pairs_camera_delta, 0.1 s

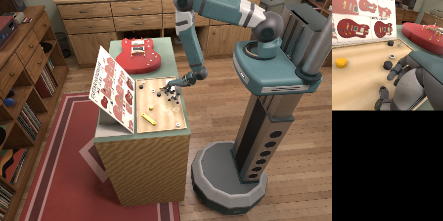R 20 -73 1239, -31 84 44, -67 -52 52, 13, tips 17 27 107, 18 66 108, 6 44 74. Base. Camera 1728, -2 -69 -72

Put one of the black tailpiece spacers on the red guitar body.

position x=-4 y=+14 z=+11 rotation rx=+0.0 ry=-0.3 rz=-0.4 grip=-1 thumb thumb_x=+0 thumb_y=+0 thumb_z=+0 index index_x=+0 index_y=+0 index_z=+0 middle middle_x=+0 middle_y=+0 middle_z=+0 | base forward=+0 left=+0 turn_left=+0.0
